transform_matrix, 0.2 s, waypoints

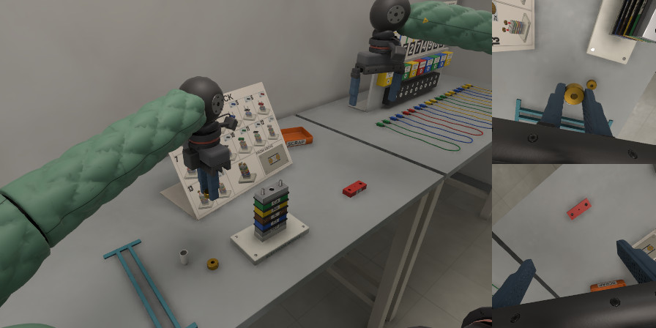R 683 -51 283, 0 0 -100, 0 100 0, 110. L 556 425 161, 0 -1 -100, -91 -41 0, 24. Camera -14 489 561, 83 -22 -51, -26 -96 -2
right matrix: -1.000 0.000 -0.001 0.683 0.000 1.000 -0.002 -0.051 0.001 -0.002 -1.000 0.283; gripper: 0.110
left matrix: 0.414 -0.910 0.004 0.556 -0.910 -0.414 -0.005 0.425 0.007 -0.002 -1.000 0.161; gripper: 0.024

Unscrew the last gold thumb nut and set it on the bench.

right matrix: -1.000 0.000 -0.001 0.684 0.000 1.000 -0.001 -0.051 0.001 -0.001 -1.000 0.282
left matrix: 0.399 -0.917 -0.001 0.557 -0.917 -0.399 0.005 0.448 -0.005 -0.001 -1.000 0.115; gripper: 0.000
